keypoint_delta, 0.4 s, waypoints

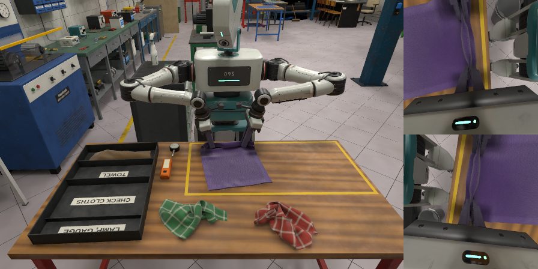R 33 681 989, 22 97 11, 3 11 -99, 6. L 189 680 996, -23 97 9, -4 -11 99, 10. Base. Camera 1535, -1 53 85, 100 2 0

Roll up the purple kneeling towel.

R502488486497490533497495546 L504489490495488534496496545 B500500500
